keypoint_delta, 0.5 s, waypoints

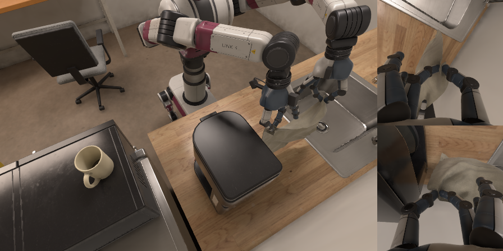R 238 525 306, 16 94 -31, 80 6 60, 0, tips 0 -12 145, 23 78 145, 0 5 146, -23 80 145. L 427 527 407, 16 94 -29, 73 -31 -60, 0, tips 0 12 144, 23 -78 145, 0 -5 145, -23 -78 145. Camera 1723, -4 86 51, 100 5 0

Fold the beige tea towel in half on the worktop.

R470543556502498498502498498t500516492i500500500m500477487r500500500 L471542556500499498500499498t500485493i500500500m500521488r500500500
